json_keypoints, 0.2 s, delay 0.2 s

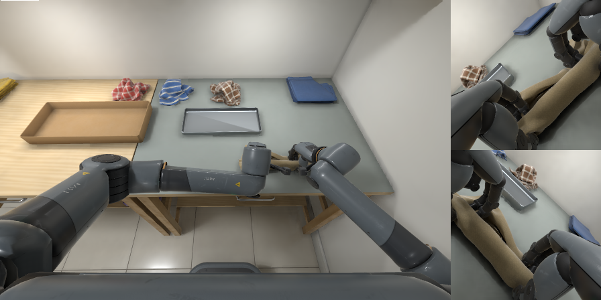R 497 -263 18, 2 0 -100, 98 19 2, 25, tips 17 25 124, 25 67 125, 6 66 125, -13 40 67. L 497 -116 18, 2 0 -100, -98 19 -2, 23, tips 17 -29 123, 26 -70 124, 6 -66 123, -13 -41 64. Base. Head 0 54. Camera 122 0 629, 58 0 -81, 0 -100 0
{"right": {"points": [494.0, -263.0, 137.9, 474.8, -267.6, 17.5, 518.9, -259.1, 18.5], "thumb": [16.8, 25.1, 124.2], "index": [25.3, 67.0, 125.1], "middle": [5.6, 66.1, 124.7], "ring": [-13.1, 39.9, 66.6]}, "left": {"points": [494.2, -116.6, 138.2, 475.5, -112.4, 17.8, 517.7, -120.4, 18.6], "thumb": [17.0, -28.6, 122.8], "index": [25.6, -69.8, 124.4], "middle": [5.6, -66.5, 123.2], "ring": [-13.2, -40.7, 64.4]}, "base": [0.0, 0.0, 0.000], "head": [0.000, 0.949]}

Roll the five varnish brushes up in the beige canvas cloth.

{"right": {"points": [497.0, -262.6, 139.7, 475.7, -266.8, 19.8, 516.6, -258.9, 19.5], "thumb": [16.8, 29.0, 123.2], "index": [25.3, 66.7, 124.1], "middle": [5.6, 67.0, 125.0], "ring": [-13.2, 39.8, 66.2]}, "left": {"points": [497.7, -116.7, 138.7, 480.4, -113.4, 18.9, 512.1, -119.4, 18.6], "thumb": [17.6, -34.1, 122.0], "index": [24.7, -63.5, 123.0], "middle": [5.6, -64.5, 123.2], "ring": [-13.2, -40.7, 59.8]}, "base": [-0.1, 0.0, 0.000]}
